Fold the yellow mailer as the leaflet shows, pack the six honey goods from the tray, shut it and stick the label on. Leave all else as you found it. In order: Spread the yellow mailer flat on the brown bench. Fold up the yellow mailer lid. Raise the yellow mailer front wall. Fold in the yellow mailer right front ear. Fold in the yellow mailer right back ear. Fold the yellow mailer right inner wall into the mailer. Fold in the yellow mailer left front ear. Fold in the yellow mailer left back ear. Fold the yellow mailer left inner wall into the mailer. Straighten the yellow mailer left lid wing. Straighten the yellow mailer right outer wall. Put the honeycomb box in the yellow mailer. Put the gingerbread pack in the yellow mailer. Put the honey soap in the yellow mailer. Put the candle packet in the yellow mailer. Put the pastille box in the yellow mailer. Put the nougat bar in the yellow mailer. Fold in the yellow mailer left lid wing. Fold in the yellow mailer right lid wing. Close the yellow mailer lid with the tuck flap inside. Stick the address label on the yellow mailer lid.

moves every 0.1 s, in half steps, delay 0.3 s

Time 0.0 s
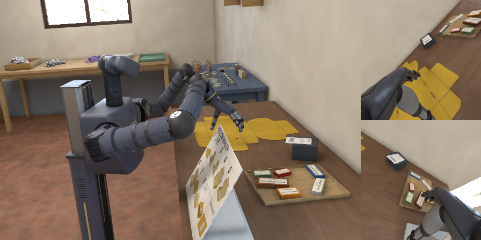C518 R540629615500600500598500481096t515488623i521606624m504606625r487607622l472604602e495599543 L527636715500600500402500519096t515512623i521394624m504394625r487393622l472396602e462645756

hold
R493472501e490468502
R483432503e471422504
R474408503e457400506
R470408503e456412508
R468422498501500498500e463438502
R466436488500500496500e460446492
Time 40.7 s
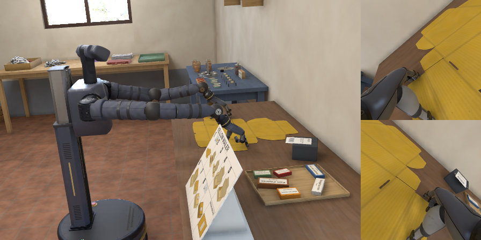C518 R559682694498600500600502506072t515488623i515606624m506544575r490540566l479539559e460623670 L551681816500600498400500495096t515512623i521394624m504392625r487393622l472396602e449645830

hold
Lm501502500
Lm501502500
L498502499
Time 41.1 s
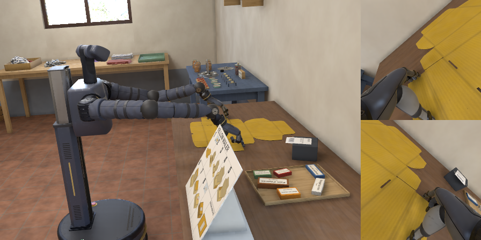C518 R556682694498600500600502506072t515487623i515606624m506544575r490540566l479539559e458619665 L548682816500600498400500495096t515512623i521394624m504393625r487393622l472396602e447648833

R497502501 Lm500503501
R494502499 L494502499
R487502498 L489502499
R481502498t500501500 L480502499
R472502498 L471502499
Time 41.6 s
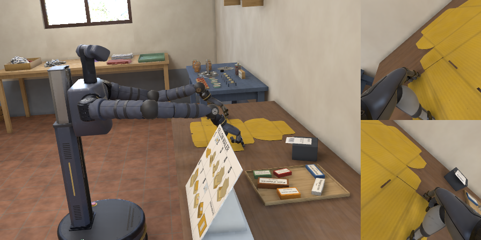C518 R555682694498600500600502506073t515487623i515606624m506544575r490540566l479539559e458619664 L547682816500600498400500495096t515512623i521394624m504393625r487393622l472396602e446648834

R463500498 L461504499e476518535
R453500497 L451502496e471520541
R444502497 L442502496m500503501
R437502496 L437502496
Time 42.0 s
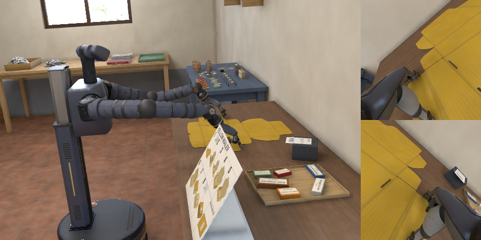C518 R549682693498600500600502506073t515487623i515606623m506544575r490540566l479539559e455616658 L542682816501600498400500495096t515512623i521394624m504393625r487393622l472396602e442652839

R434502495i500498501e467476453 L433502496
R427502494 L427502496
R425502495 L424502496m500504500
R422502496 L422502496
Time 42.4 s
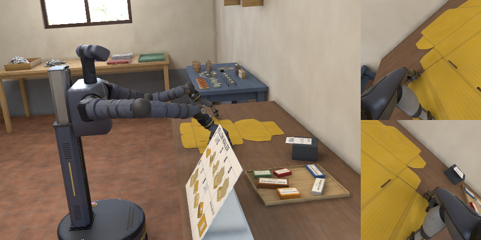C518 R537682693499600500600501506073t515488623i515607623m506544575r490540566l479539559e448612647 L528682815501600498400501495096t515512623i521394624m504393625r487393622l472396602e434657848

R424504496i501497501 L425502495
R429504495e465494463 L429500495
R434504495e467494468 L436500495
R440504495i500497501e469498472 L442502496
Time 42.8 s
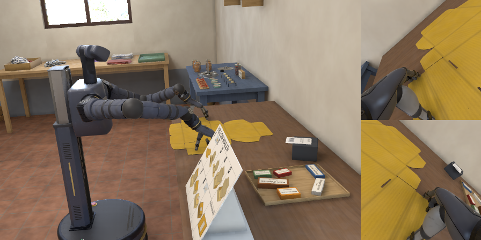C518 R520682692499600500600501506072t515488623i515607623m506544575r490540566l479539559e440610637 L512682814501600498400501494096t515512623i521394624m504394625r487393622l472396602e425661857

R446504496t501501500 L449502495m501501501
R455504496i500496501 L457500497
R466504497 L466500497
R477504498t501502500 L476502499m500502501
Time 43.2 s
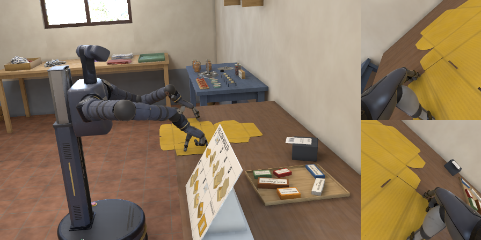C518 R507682691499600500600501506072t515488623i516607623m506544575r490540566l479539559e433609630 L499682813501600498400501494096t515512623i521394624m504395625r487393622l472396602e417662862

R485504499 L485502499m500501500
R491504500t501504501i500495502 L491502500
R496504498t500504501 Lm500502500
Rt500503501
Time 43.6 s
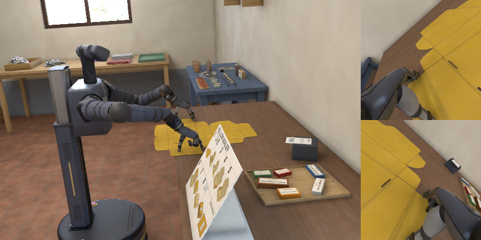C518 R502682691499600500600501506072t516489622i516607623m506544575r490540566l479539559e430610628 L493681813500600498400500495096t515512623i521394624m504394626r487393622l472396602e414663865

Ri500493502
Rt500503501 Lm499503501
Ri500492502
Rt500502500i500492502
Ri500491502
Ri500491502 L500502500
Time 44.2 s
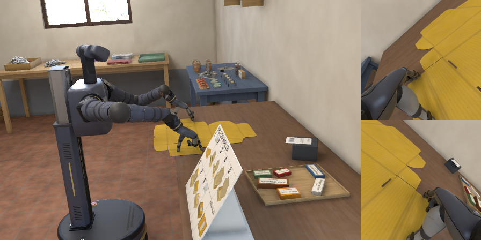C518 R501682691499600500600501506069t516490623i515604624m506544575r490540566l479539559e429610627 L493681813500600498400500495096t515512623i521394624m504393625r487393622l472396602e414663865

Ri500491502
Ri500490503
Ri501490503 Lm499503500
Ri501490502
Ri501490502
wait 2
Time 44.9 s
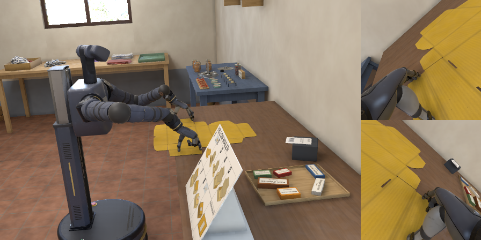C518 R501682691500600500600500506065t516491623i515599625m506544575r490540566l479539559e429610627 L493682813500600498400500495096t515512623i521394624m504394625r487393622l472396602e414663865

hold
hold
Lm500502500
hold
Lm500502501
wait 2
Rt499499501 Lm500501501
hold
Rt499499500 Lm500501500
Rt500499499 L500502500
hold
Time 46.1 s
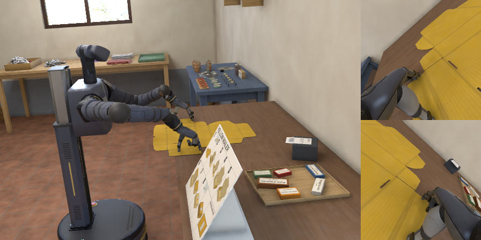C518 R501682691500600501600500506065t515491623i515598626m506544575r490540566l479539559e429610627 L493681813500600498400500495096t515512623i521394624m504394626r487393622l472396602e414662865

hold
Rt501500500
Rt500499500
Rt500498500 Lm500501500
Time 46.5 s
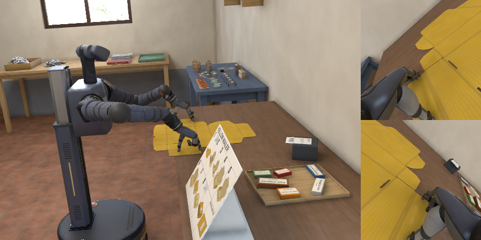C518 R501682691500600500600500506066t515490623i515598626m506544575r490540566l479539559e429610627 L493681813500600498400500495096t515512623i521394624m504394625r487393622l472396602e414663865

hold
Rt500498500
hold
Lm500501501
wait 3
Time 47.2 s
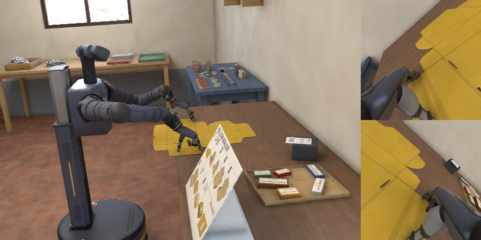C518 R501682691500600501600500506069t515487623i515598626m506544575r490540566l479539559e429610627 L493681813500600498400500495096t515512623i521394624m504394625r487393622l472396602e414663865

R498480499498494504500 L500478500
R499454497499488502500 L501456498500502500500e517478502
R505452494501480498500i500502500 L497458488500508500500m500499500
R506468492502472496500i499511498 L492476476502514501500
R512480488502466496500i499513497 L489486459502518501500
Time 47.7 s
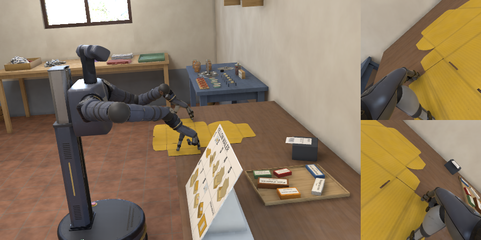C518 R501677690499600500599501510065t515487623i516592627m506544575r490540566l479539559e427609626 L493677813500600498400500495096t515512623i521394624m504395626r487393622l472396602e415660865

R518484486502466496500e486498491 L487490445500518500500
R521486484502466496500e489498495 L482492431500516500500
R524488483503466495500e495502497 L479492425500516500500
R526492484503466495500 L478496422502518501500
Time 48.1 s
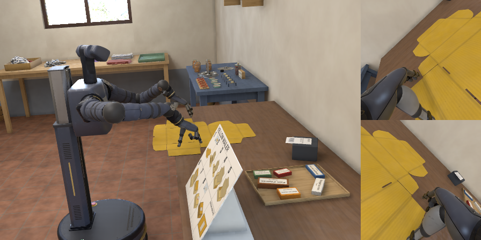C518 R504672688502600501594498533072t515487623i515604624m506544575r490540566l479539559e423609624 L491673804500600499400500507096t515512623i521394624m504393626r487393622l472396602e419660863

R528496484503466495500 L479496423502518501500
R528500487502466496500 L481500429500518500500
R529498492502466496500 L482502431500518500500
R532500493503466495500 L482506431500518500500
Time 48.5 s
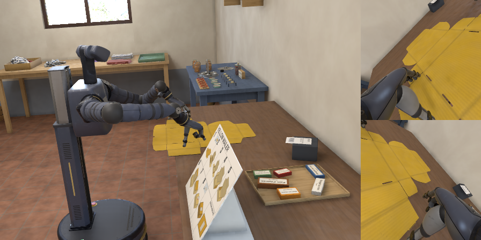C518 R509670685504600504583494555072t515487623i515605624m506544575r490540566l479539559e423610623 L486672788499600500402499520096t515512623i521394624m504393626r487393622l472396602e427662855

R535502492504466495500 L481512429500518500500
R538502490504468495500 L482518431500520500500
R542502491504468495500 L486524442498520499500
R544504492504466497500 L492534463498516499500
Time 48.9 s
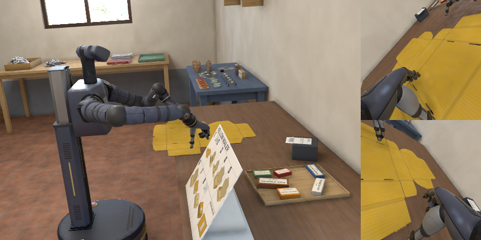C518 R516670683506600507567491574072t515487623i515605624m506544575r490540566l479539559e428615626 L482673773499600501405499533096t515512623i521394624m504393626r487393622l472396602e432664846

R543506494504468497500 L497540483499510502500
R529504496502480496500e532508531 L500526496499506502500
L500508500
hold
